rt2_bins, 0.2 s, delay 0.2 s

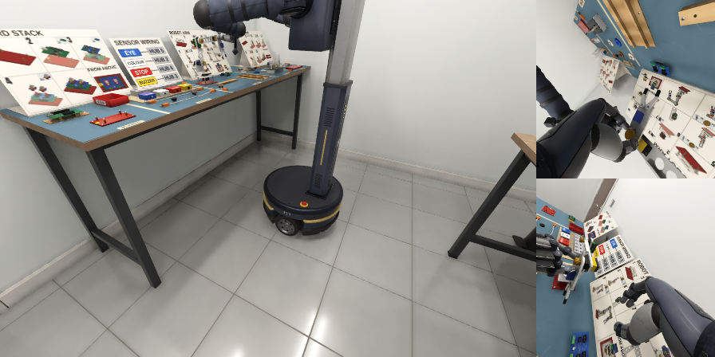R 700 -162 1103, 15 21 -97, 56 79 26, 34, tips 15 23 124, 23 71 125, 6 71 125, -10 40 66, -21 39 60. L 611 -28 1082, 100 0 -1, 0 96 28, 9, tips 21 -30 124, 16 -64 125, 6 -45 63, -10 -41 57, -22 -41 51. Base. Camera -370 1203 1127, 39 -73 -55, -88 -48 2

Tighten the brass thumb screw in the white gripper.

0 128 128 128 128 128 128 166 128 128 128 128 128 128 128 128 128 128 128 128 128 128 128 127 129 128 110 129 128 255 130 115 120 131 141 120 128 128 126 128 129 126 128 127 126 128 128 128
